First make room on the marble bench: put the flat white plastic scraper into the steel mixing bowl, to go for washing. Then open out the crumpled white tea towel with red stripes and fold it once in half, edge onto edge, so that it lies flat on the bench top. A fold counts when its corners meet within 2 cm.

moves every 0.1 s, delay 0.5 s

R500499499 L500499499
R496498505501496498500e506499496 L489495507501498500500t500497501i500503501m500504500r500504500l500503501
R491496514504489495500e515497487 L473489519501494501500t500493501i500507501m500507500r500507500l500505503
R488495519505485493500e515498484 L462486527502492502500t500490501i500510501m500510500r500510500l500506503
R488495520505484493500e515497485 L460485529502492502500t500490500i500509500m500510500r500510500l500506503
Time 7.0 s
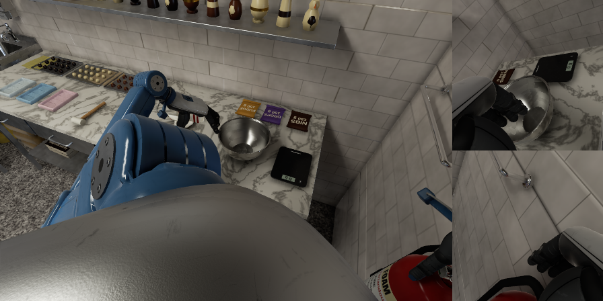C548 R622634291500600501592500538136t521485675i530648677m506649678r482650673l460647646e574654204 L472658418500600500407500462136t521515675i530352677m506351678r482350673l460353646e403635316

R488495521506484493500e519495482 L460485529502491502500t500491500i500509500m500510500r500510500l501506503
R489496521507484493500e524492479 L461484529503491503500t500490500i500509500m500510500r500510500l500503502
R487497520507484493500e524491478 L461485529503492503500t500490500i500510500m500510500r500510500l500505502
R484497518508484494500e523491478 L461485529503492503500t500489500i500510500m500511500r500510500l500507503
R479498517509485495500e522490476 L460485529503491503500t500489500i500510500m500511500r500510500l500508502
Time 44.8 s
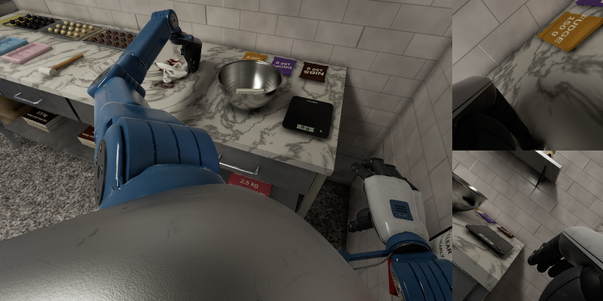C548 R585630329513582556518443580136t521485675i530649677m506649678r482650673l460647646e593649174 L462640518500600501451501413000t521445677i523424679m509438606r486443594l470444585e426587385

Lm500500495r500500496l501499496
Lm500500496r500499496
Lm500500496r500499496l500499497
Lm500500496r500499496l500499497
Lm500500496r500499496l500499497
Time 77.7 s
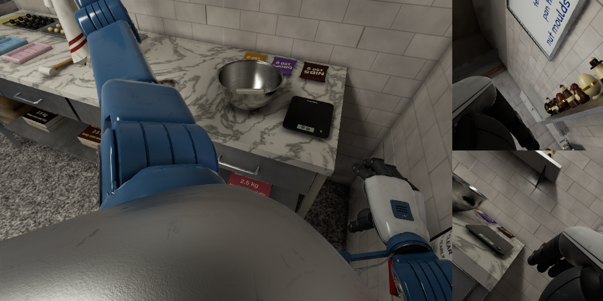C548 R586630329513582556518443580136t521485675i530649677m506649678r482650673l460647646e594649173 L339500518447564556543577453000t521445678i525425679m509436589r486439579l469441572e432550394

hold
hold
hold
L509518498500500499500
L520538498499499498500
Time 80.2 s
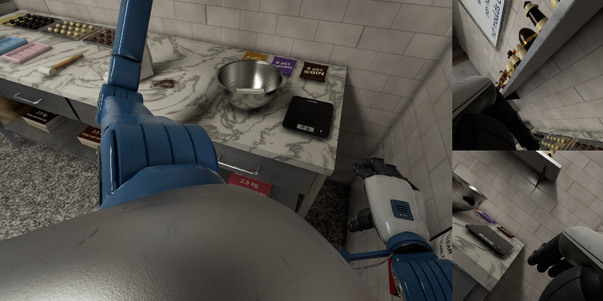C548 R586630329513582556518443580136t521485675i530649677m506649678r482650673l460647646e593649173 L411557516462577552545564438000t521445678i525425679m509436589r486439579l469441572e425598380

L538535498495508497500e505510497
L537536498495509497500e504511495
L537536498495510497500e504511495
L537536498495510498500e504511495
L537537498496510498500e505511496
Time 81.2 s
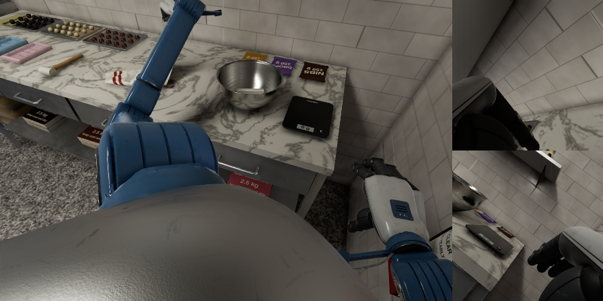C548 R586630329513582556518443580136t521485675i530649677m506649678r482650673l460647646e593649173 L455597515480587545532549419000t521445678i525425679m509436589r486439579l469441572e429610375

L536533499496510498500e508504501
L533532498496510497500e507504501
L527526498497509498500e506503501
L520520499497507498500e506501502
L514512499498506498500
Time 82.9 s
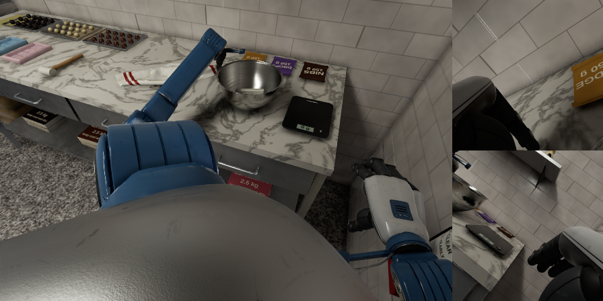C548 R585630329513582556518443580136t521485675i530649677m506649678r482650673l460647646e593649173 L493635515499594534503534406000t521445678i525425679m509436589r486439579l469441572e435617374

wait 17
L494497487495506498500
L488495475490512495500
L485494471488514494500
L486494471488514495500
L487495470488514495500
L486496468489514496500
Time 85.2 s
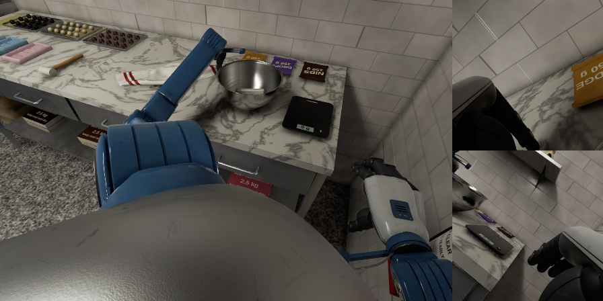C548 R585630329513582556518443580136t521485675i530649677m506649678r482650673l460647646e593649173 L493635515500594533502533406000t521445678i525425679m509436589r486439579l469441572e435617374

L486496465491513497500
L486497461492512498500
R499499498 L486498458492511500500
L486498457493511500500e483501485
L487498457494511500500
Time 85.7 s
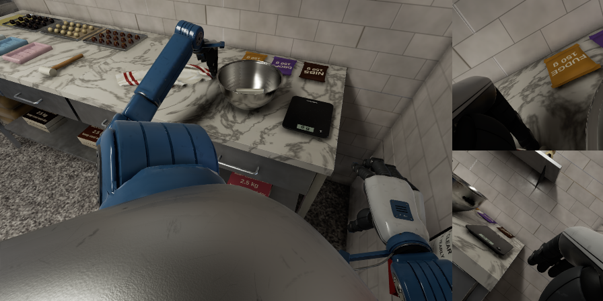C548 R586630329513582556518443580136t521485675i530649677m506649678r482650673l460647646e593649173 L487634498514598512479515403000t521445678i525425679m509436589r486439579l469441572e425616369

L487499456495510501500
L490499456496510502500
L491500455497509502500
L492500454498509502500
L493500454499509503500
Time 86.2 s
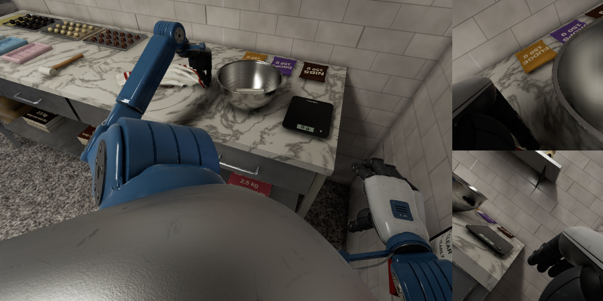C548 R586630329513582556518443580136t521485675i530649677m506649678r482650673l460647646e593649173 L480633477516599498460505409000t521445677i525425679m509436589r486439579l469441572e416619360

L495500455500508503500
L498501457501506503500
L503502461501505503500
L506504464501505504500
L508504466501504504500
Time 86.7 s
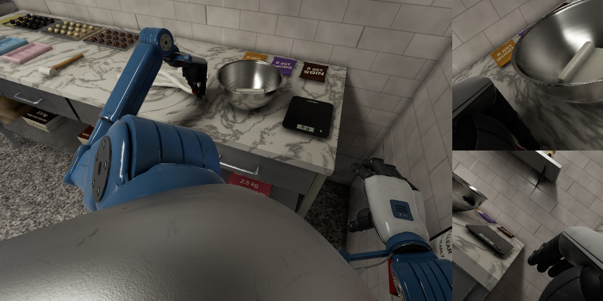C548 R586630329513582556518443580136t521485675i530649677m506649678r482650673l460647646e593649174 L475634453511599494445501416000t521445677i525425679m509436589r486439579l469441572e408624346

L508504469501503504500
L506503477501502503500
L504502484500502502500
L502500492
hold
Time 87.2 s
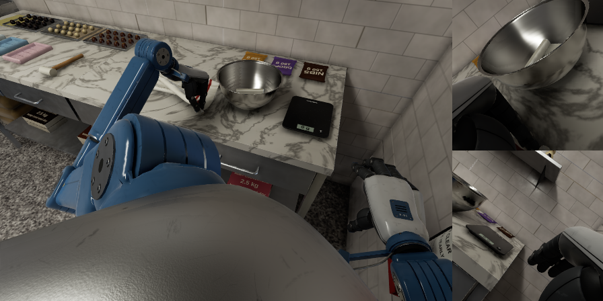C548 R586630329513582556518443580136t521485675i530649677m506649678r482650673l460647646e593649174 L475635432504600498437501422000t521445677i525425679m509436589r486439579l469441572e403628331

hold
hold
hold
Lt502485495i501515495m500500501r500500501l500500501
Lt501501498i498498499m500502507r500502506l500500504
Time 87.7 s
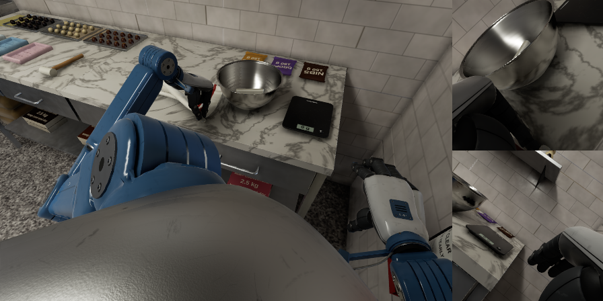C548 R586630330513582556518443580136t521485675i530649677m506649678r482650673l460647646e593649174 L478637424500600500435500424000t521445677i525425679m509436589r486439579l469441572e401629325

Lt501519499i497479500m500503511r500503512l501503509
Lt501524500i497472501m500500509r500501508
Lt500521500i498473499m500500509r500500503
Lt500509500i499489498m500501505r500500503l500500502
Lm500500503l500500502
Ll501500502
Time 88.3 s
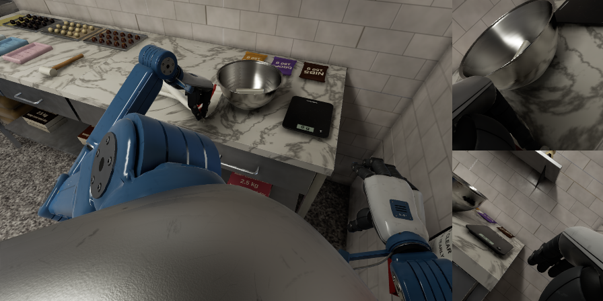C548 R586630329513582556518443580136t521485675i530649677m506649678r482650673l460647646e593649174 L478637424500600499435499424000t520447677i524425679m509438594r486441584l468441575e401629325

Lm500499501r500501502l501500502
Ll501501501
Ll500501501
hold
hold
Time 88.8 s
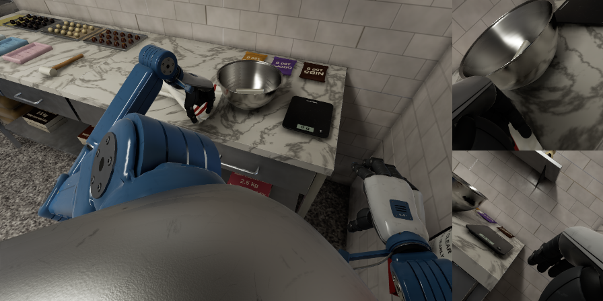C548 R586630329513582556518443580136t521485675i530649677m506649678r482650673l460647646e593649174 L478637424500600499435499424032t521470677i521397678m509438605r486442593l469444583e401629325

hold
L498491499
L494476501501499500500
L487468507501498500500
L479471515500497500500
L471479523499495500500
L464485529500493500500
L460488533500492500500
L459488534500492501500
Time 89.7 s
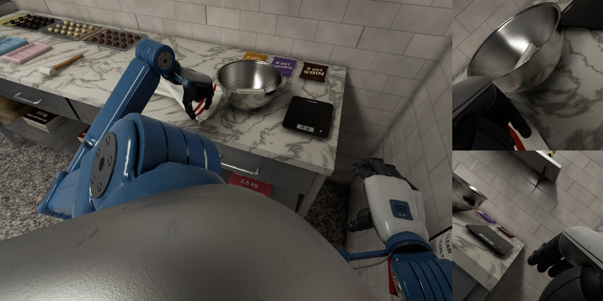C548 R586630329513582556518443580136t521485675i530649677m506649678r482650673l460647646e593649174 L476631425500600500436500423032t521470677i521397678m509438605r486443594l469445584e400628327

L458488534501492501500
L458489534502492501500
L458491534501491501500
L459492534501492501500e497484515
L459496534502493501500e497484514
